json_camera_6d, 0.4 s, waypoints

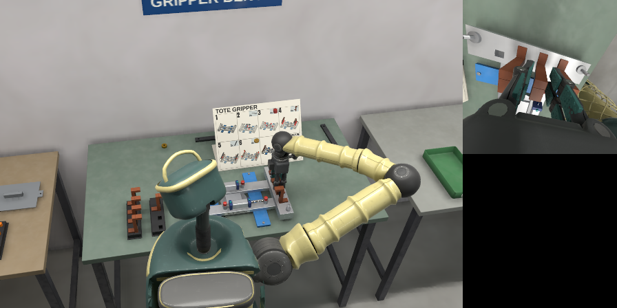R 200 120 1995, -1 73 69, 18 67 -71, 32. Base. Camera 1568, 2 -73 -68
{"arm": {"position": [0.200, 0.120, 1.995], "rotation": [0.983, -0.121, 0.140, 0.185, 0.675, -0.715], "gripper": 0.032}, "base": [0.000, 0.000, 0.000]}

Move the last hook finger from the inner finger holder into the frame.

{"arm": {"position": [0.200, 0.108, 1.983], "rotation": [0.983, -0.121, 0.140, 0.185, 0.675, -0.715], "gripper": 0.032}, "base": [0.000, 0.000, 0.000]}
